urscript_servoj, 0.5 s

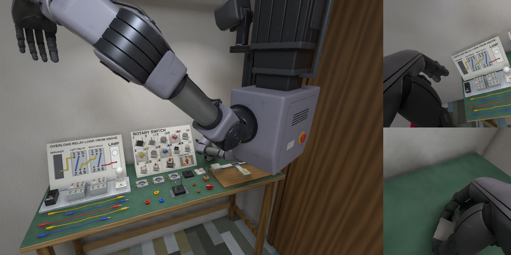R joints 27 -7 53 -45 -73 105, 592 -308 16, 22 1 -98, 5 -100 0, 19, tips 15 22 125, 22 69 126, 5 43 75, -11 40 66, -27 38 60. L joints 12 129 59 -45 86 156, 371 564 739, 0 0 -100, -100 0 0, 96, tips 15 12 123, 26 -105 124, 5 -106 125, -16 -106 122, -40 -102 103. Torso joints 697. Base. Camera -294 642 746, 70 -62 -35, -66 -75 1
servoj([0.4685, -0.1159, 0.9186, -0.7924, -1.2670, 1.8375]) # right
rq_move(204) # right
set_thumb([0.015, 0.022, 0.125]) # right
set_index([0.022, 0.069, 0.126]) # right
set_middle([0.005, 0.043, 0.075]) # right
set_ring([-0.011, 0.040, 0.066]) # right
set_little([-0.027, 0.038, 0.060]) # right
servoj([0.2054, 2.2432, 1.0321, -0.7894, 1.4939, 2.7270]) # left
rq_move(0) # left
set_thumb([0.015, 0.012, 0.123]) # left
set_index([0.026, -0.105, 0.124]) # left
set_middle([0.005, -0.106, 0.125]) # left
set_ring([-0.016, -0.106, 0.122]) # left
set_little([-0.040, -0.102, 0.103]) # left
set_torso([0.697])
set_base([0.000, 0.000, 0.0000])

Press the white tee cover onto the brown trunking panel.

servoj([0.4679, -0.1162, 0.9223, -0.7918, -1.2693, 1.8350]) # right
rq_move(252) # right
set_thumb([0.017, 0.046, 0.118]) # right
set_index([0.020, 0.047, 0.118]) # right
set_middle([0.005, 0.044, 0.069]) # right
set_ring([-0.011, 0.040, 0.061]) # right
set_little([-0.027, 0.038, 0.056]) # right
set_base([0.000, 0.000, -0.0005])
